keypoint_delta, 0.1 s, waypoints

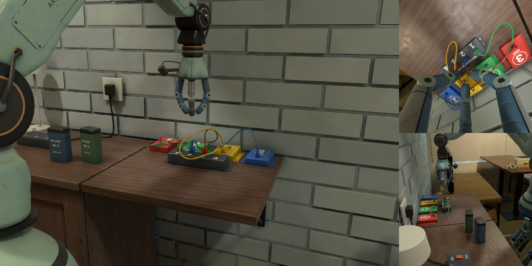R -18 194 973, 0 100 0, 4 0 100, 21, tips 0 -19 147, 16 9 147, -16 9 146. Base. Camera 1159, 0 26 97, 100 -1 0

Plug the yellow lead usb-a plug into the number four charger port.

R495488486499499449501499549t500470500i526515500m473515500 B499500500
